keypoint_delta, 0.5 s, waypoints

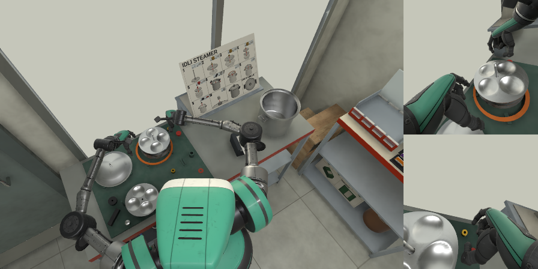R -182 1152 796, -21 98 -6, -24 0 97, 30, tips 16 18 107, 15 81 116, 6 43 74, -10 40 66, -21 39 59. L -350 1125 658, 26 97 2, 0 2 -100, 60, tips 15 5 124, 15 -98 125, 6 -43 74, -10 -41 66, -21 -39 59. Base. Camera 1252, 0 84 54, 100 0 0

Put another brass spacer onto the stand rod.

R491566532502501509503500492t500504499i502489491m499500500r500500499l500500500 L497502472507500504493501503t500500500i500500500m501500499r500500500l500500500 B500500500
